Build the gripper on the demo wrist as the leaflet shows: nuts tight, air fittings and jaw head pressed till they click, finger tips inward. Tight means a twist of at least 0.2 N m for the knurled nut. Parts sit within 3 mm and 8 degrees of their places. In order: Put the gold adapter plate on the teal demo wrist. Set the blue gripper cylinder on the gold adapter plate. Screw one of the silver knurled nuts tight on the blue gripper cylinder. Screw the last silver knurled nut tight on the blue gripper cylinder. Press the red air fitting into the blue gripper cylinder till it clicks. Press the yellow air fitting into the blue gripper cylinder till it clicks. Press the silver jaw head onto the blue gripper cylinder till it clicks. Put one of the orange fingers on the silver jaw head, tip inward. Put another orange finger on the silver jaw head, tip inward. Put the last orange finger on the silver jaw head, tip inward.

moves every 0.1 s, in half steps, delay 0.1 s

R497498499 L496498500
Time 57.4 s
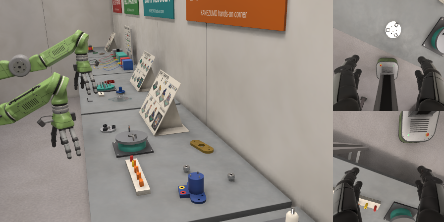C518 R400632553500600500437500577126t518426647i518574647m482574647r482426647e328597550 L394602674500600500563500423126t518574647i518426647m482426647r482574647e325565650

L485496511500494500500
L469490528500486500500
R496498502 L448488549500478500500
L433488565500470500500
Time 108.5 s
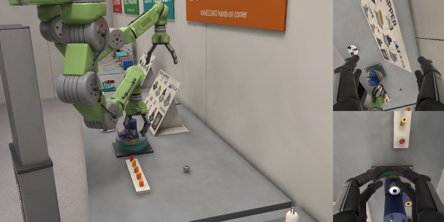C518 R465636600500600499404499473030t518477647i518523646m482529648r482478647e443591528 L493572690501600500599499488126t518574647i518426647m482426647r482574647e438537644

R470498548m500490498
R462498518m500490497
R464498484m500497499
R474498455
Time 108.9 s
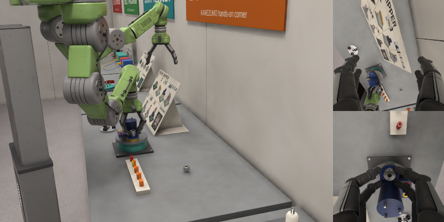C518 R459636608500600499404500473030t518477647i518523646m482522646r482477646e443591535 L493573691501600500599499488126t518574647i518426647m482426647r482574647e438537644

R492498437m500501501
R515500438
R530504448r500509498
R537502480r500509498
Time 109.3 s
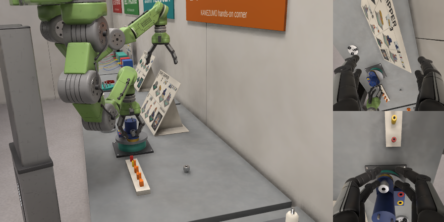C518 R460636597500600501404500473030t518477647i518523646m482523647r482473647e441592525 L493572691501600500599499488126t518574647i518426647m482426647r482574647e438537644

R534500515r500503500
R521498543r500500501
R501498562r500499500
R479498559r500499500
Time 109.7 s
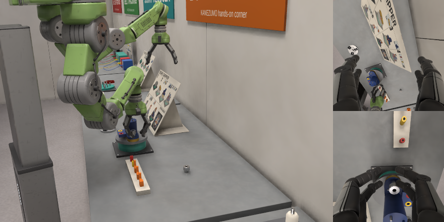C518 R465637601500600499404499473030t518477647i518523646m482529648r482478647e443592528 L493572690501600500599499488126t518574647i518426647m482426647r482574647e438537644

R464498546m500490498
R456502514m500493498
R458502482m500498499
R473500453
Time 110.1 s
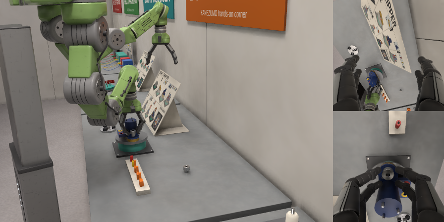C518 R458637608500600500404500473030t518477647i518523646m482522646r482477647e443591535 L493573691501600500599499488126t518574647i518426647m482426647r482574647e438537644

R493498435
R515498439
R532504451m500501500r500512498
R530502475r500514497
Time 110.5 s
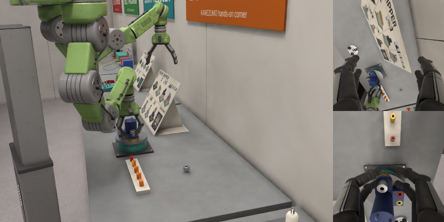C518 R459637598500600500404500473030t518477647i518523646m482522646r482470648e441593525 L493572691501600500599499488126t518574647i518426647m482426647r482574647e438537644

R517500490r500505499
Rr500501500
Rr500498500
hold
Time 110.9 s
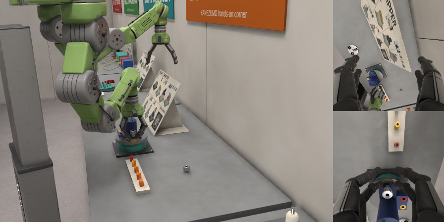C518 R462637595500600500404500474030t518477647i518523646m482523646r482478646e441592524 L493572690501600500599499488126t518574647i518426647m482426647r482574647e438537644

R508498507r500499500
R525496519
R524496537
R504500556
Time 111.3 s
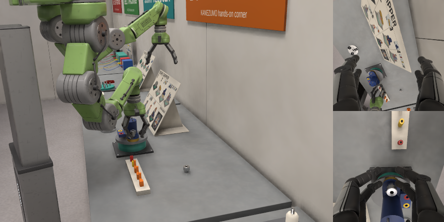C518 R465637599500600500404500474030t518477647i518523646m482523646r482477646e442592526 L493572690501600500599499488126t518574647i518426647m482426647r482574647e438537644

R481498562
R470496552m500489499e503492539
R463496520m500492499
R464494484i500499500m500497500
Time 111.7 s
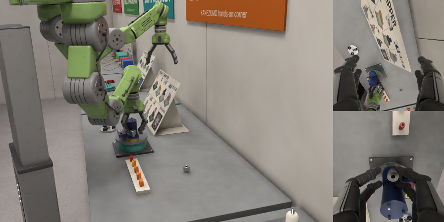C518 R461637609500600499404500473032t518477647i518524647m482524647r482477646e444591536 L493572691501600500599499488126t518574647i518426647m482426647r482574647e438537644

R476496454m500500501
R496494436m500501500
R518498436
R532504447r500506499
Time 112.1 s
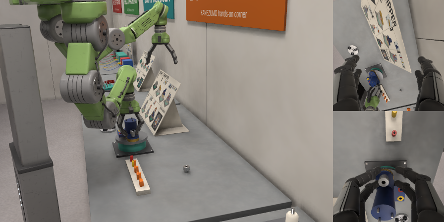C518 R458636601501600501404501473030t518477647i518523647m482523647r482470648e442591529 L493572691501600500599499488126t518574647i518426647m482426647r482574647e438537643

R538502477r500508499
R537500513r500502500
R521500543
R500498564
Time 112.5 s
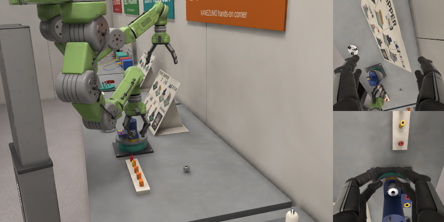C518 R466636598500600500404500474030t518477647i518523647m482523647r482478647e442591526 L493572690501600500599499488126t518574647i518426647m482426647r482574647e438537644

R478496566
R464496550m500487498
R456500514
R460496481m500498500
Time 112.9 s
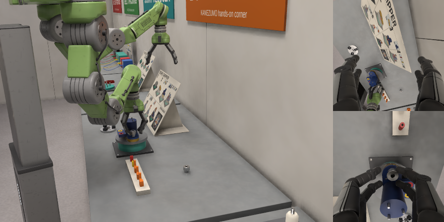C518 R461636609500600499404500473031t518477647i518524647m482523647r482478647e444591536 L493573691501600500599499488126t518574647i518426647m482426647r482574647e438537644

R477500451
R498498435
R519500438
R535506448
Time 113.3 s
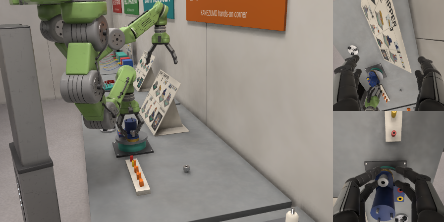C518 R458636601501600501404501473030t518477647i518523647m482522647r482469648e442592528 L493572691501600500599499489126t518574647i518426647m482426647r482574647e438537644

R542504480r500509498
R536500516r500503499
R521498543r500501500
R501496557r500499500
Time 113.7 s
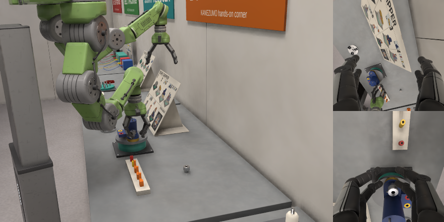C518 R466637599500600500404500473030t518477647i518523647m482523647r482478646e442592526 L493572690501600500599499488126t518574647i518426647m482426647r482574647e438537644

R482494560
R469496550m500487498
R461500521m500488497
R462500485m500497499
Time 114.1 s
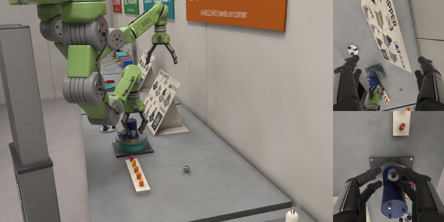C518 R461636609500600499404500473032t518477647i518525647m482523647r482477646e444591536 L493573691501600500599499488126t518574647i518426647m482426647r482574647e438537644

R478502453m500501500
R497502433
R518502436
R531504450
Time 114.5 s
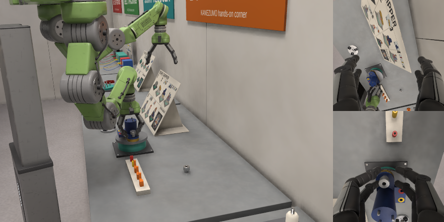C518 R459637600501600501404501473030t518477647i518523647m482522646r482471648e442592528 L493572691501600500599499488126t518574647i518426647m482426647r482574647e438537643

R540500481r500506499
R538496515r500502500
R523496544
R502498559
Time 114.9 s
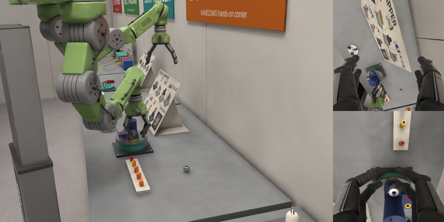C518 R466636599500600500404500474030t518477647i518523647m482524647r482477646e442592526 L493572690501600500599499488126t518574647i518426647m482426647r482574647e438537644

R481496562
R467496551m500485498
R459498522m500485497
R461498488m500496499
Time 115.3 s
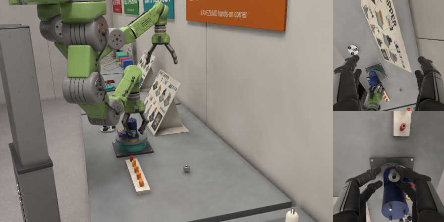C518 R462637609500600499404500473032t518477647i518524647m482524647r482477647e444591536 L493572691501600500599499488126t518574647i518426647m482426647r482574647e438537644

R473500457
R491502435m500502501
R514502436m500502501
R531504450
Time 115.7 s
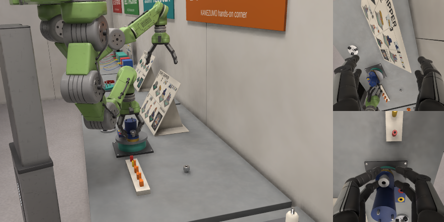C518 R458637601501600501404501473030t518477647i518523647m482522646r482470648e442592529 L493572691501600500599499489126t518574647i518426647m482426647r482574647e438537644

R540500481r500507498
R541500516r500502499
R525498543
R502498559
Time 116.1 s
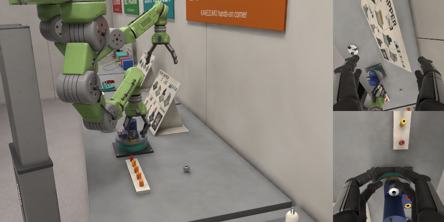C518 R466637599500600500404500473030t518477647i518523647m482525647r482478646e442592527 L493572690501600500599499488126t518574647i518426647m482426647r482574647e438537644

R481494562
R467496551m500484497
R458500518m500486497
R459496484m500496499
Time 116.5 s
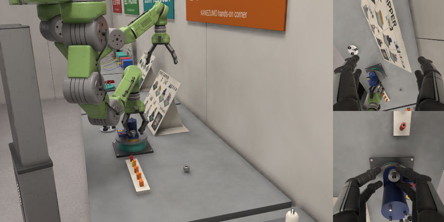C518 R461637609500600499404500473033t518477647i518526647m482523647r482477646e444591536 L493573691501600500599499488126t518574647i518426647m482426647r482574647e438537644

R475498452m500501500
R497496433
R517498439
R530504457r500505499
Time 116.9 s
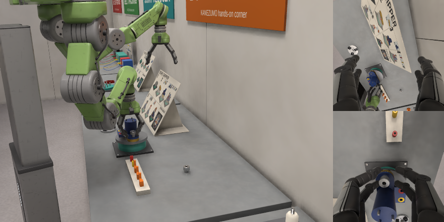C518 R459636600501600501404501473030t518477647i518523647m482522646r482471647e442592528 L493572691501600500599499489126t518574647i518426647m482426647r482574647e438537644

R531504481r500506499
R517502494r500502500
R504500498
hold
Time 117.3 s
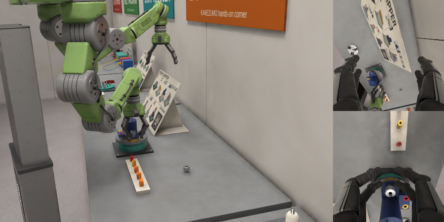C518 R464637597500600500404500474030t518477647i518523647m482522646r482478646e441592525 L493572690501600500599499488126t518574647i518426647m482426647r482574647e438537644

Rr500499500
hold
hold
R500500496
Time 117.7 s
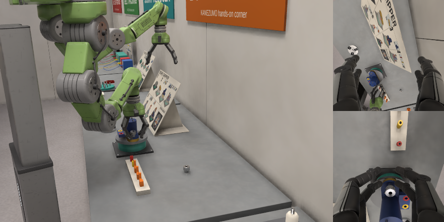C518 R463637597500600500404500474030t518477647i518523647m482522646r482477646e441592525 L493572691501600500599499488126t518574647i518426647m482426647r482574647e438537644

hold
hold
hold
R509498509
R516498524
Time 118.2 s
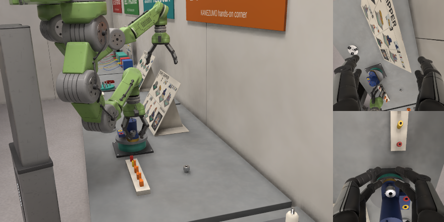C518 R464637596500600500404500474030t518477647i518523647m482522646r482477646e441592525 L493572691501600500599499488126t518574647i518426647m482426647r482574647e438537644

R508498545501500502500
R490498558
R472496558
R459498535m500488498
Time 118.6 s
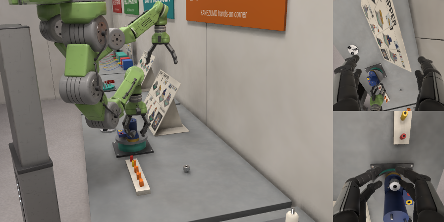C518 R464637604499600500404499473030t518477647i518523647m482532648r482477646e444592533 L493572690501600500599499488126t518574647i518426647m482426647r482574647e438537644

R457498498m500495499
R466498465m500499500
R486496442
R506496433
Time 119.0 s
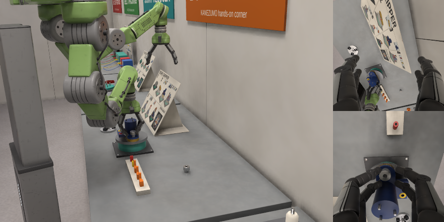C518 R457637606500600500404500473031t518476647i518523647m482522646r482477646e442592532 L493573691501600500599499488126t518574647i518426647m482426647r482574647e438537644

R527502441r500505499
R537506460r500512498
R540504496
R531502527r500502500
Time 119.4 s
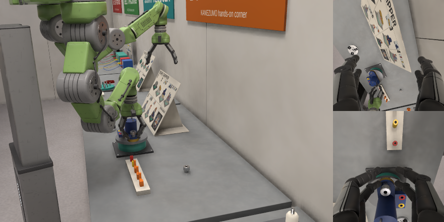C518 R462637595499600501404499473030t518477647i518523647m482522646r482476647e441593523 L493572690501600500599499488126t518574647i518426647m482426647r482574647e438537644

R512500552
R490498562r500499500
R473494555r500499500
R465498534m500489498
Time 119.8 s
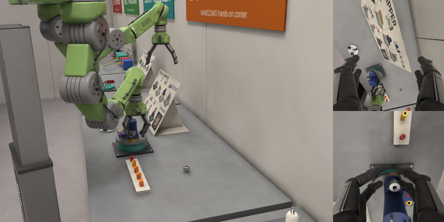C518 R464637604499600500404499473030t518477647i518523647m482532648r482478646e443592532 L493572690501600500599499488126t518574647i518426647m482426647r482574647e438537644

R463502496m500495499
R467498463m500499500
R484498439
R503500432
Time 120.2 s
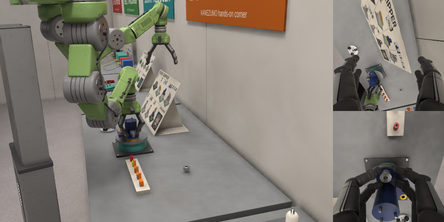C518 R457637605500600500404500473030t518477647i518523647m482522646r482477646e442593531 L493573691501600500599499488126t518574647i518426647m482426647r482574647e438537644

R523504440r500507499
R535500461r500512498
R538498500r500505499
R531498532r500501500
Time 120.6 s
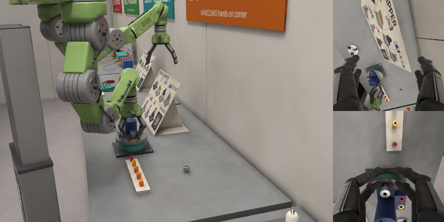C518 R462637595499600501404500473030t518477647i518523647m482522646r482476647e441593523 L493572690501600500599499488126t518574647i518426647m482426647r482574647e438537644

R511498557
R492498562
R473494555
R463496533m500490498
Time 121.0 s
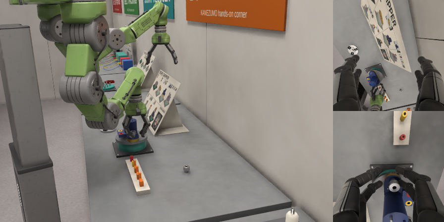C518 R464637603499600500404499473030t518477647i518523647m482531648r482477647e443592532 L493572690501600500599499488126t518574647i518426647m482426647r482574647e438537644

R459498497m500495499
R465496468m500499500
R484498443
R506500433
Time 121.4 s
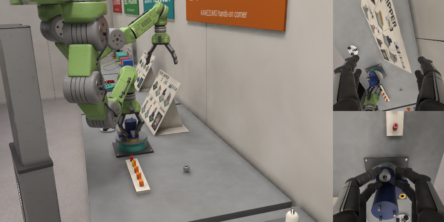C518 R457637605500600500404500473030t518477647i518523647m482522646r482477647e442593532 L493573691501600500599499488126t518574647i518426647m482426647r482574647e438537644

R525506441498502501500
R533502462r500513497
R526500485
Rr500502500
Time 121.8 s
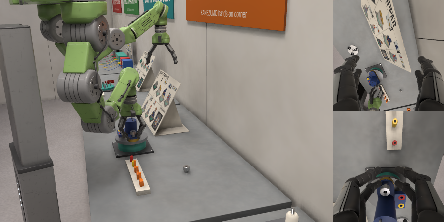C518 R461637596499600501404500474030t518477647i518523647m482523647r482476647e441593523 L493572690501600500599499488126t518574647i518426647m482426647r482574647e438537643

Rr500499501
hold
Rr500499500
hold
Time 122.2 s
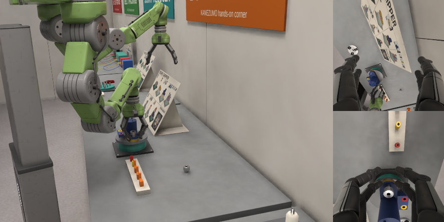C518 R463637596499600500404500474030t518477647i518523647m482523647r482477647e441593524 L493573691501600500599499488126t518574647i518426647m482426647r482574647e438537644

R504500498500488500500t500505500i500495500m500495500r500506500
R511502504499466498500r500505500
R518502509501450497500t500505500i500495500m500495500r500505500
R519500511502444499500t500505500i500495500m500495500r500506500
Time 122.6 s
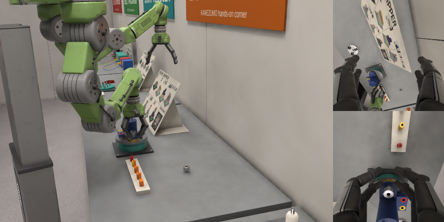C518 R464637596500600500407500464024t518480647i518520647m482520647r482481647e441593525 L493572690501600500599499488126t518574647i518426647m482426647r482574647e438537644

R515500513500444500500t500505500i500495500m500495500
R511498515500444500500t500505500i500495500m500495500r500505500
R503498516502456499500t500505500i500495500m500495500r500506500
R492500515502478499500t500505500i500495500m500495500r500506500
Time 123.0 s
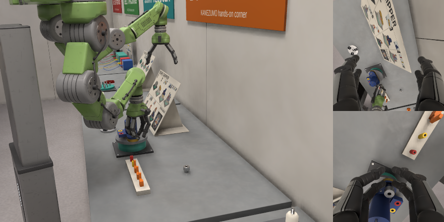C518 R467638599500600500429500430012t518486647i518515647m482514647r482486647e443591528 L493572691501600500599499488126t518574647i518426647m482426647r482574647e438537644

R486500509t500505500i500495500m500495500r500506500
R489498505500506500500t500505500i500495500m500494500r500501500
R487498502500520500500t500505500i500494500m500498499r500501499
R484498499500540500500t500502499i500495498m500493497r500507497
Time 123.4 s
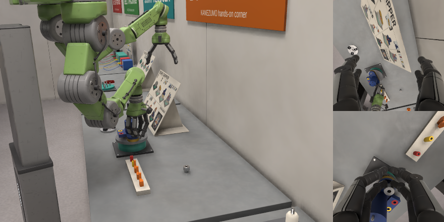C518 R466638601500600500435500424001t518492647i518509647m482512648r482489648e443591529 L493572690500600500599500488126t518574647i518426647m482426647r482574647e438537643

R480500496501554502500t500512493i500482490m500478489r500523489
R480498496501560502500t500522485i500468477m500463476r500538476
R480498496501562502500t500530479i500459467m500454465r500547464
R479494503502562499500m500458467r500541467
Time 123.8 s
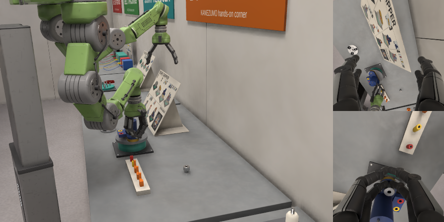C518 R465638599500600500414500449000t519495645i518505645m482508646r482495646e442592527 L493572690500600500599500488126t518574647i518426647m482426647r482574647e438537643

R477494509502562499500m500460469
R478494510502560499500r500538469
R479494512503560501500
R479494517501560502500
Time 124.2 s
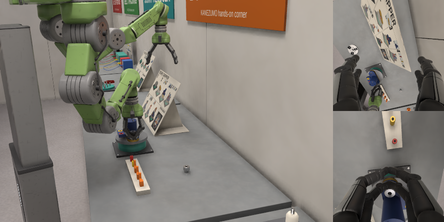C518 R461638597501600500401501490000t519496645i518505645m482503644r482498644e441594526 L493572690500600500599500488126t518574647i518426647m482426647r482574647e438537644

R480494518501560502500
R481494520502560499500r500540467
R484494517502548499500
R485494505m500464471
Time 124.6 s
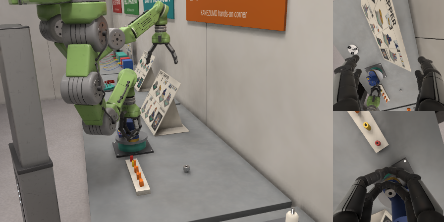C518 R458639597500600499405501532000t519496645i518505645m482502643r482495646e441596526 L493572689500600500599500488126t518574647i518426647m482426647r482574647e438537644

R492494497503494501500r500542466
R503496492502466499500
R513498489500448500500
R517498490500440500500
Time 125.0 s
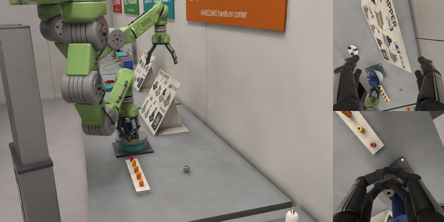C518 R457638597500600500405500531000t519496645i518505645m482502644r482494646e441596525 L493573691501600500599499489126t518574647i518426647m482426647r482574647e438537644

R520498491500438500500m500463470r500543465
R522498496500440500500
R522500500500440500500
R520500506500440500500
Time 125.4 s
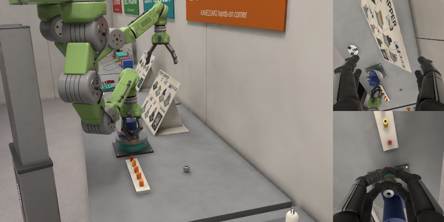C518 R461638596500600500401500489000t519496645i518505645m482503644r482494646e441594524 L493572690501600500599499488126t518574647i518426647m482426647r482574647e438537644

R519500507502440499500
R517498507502440499500
R514498511500440500500
R512496516499440498500
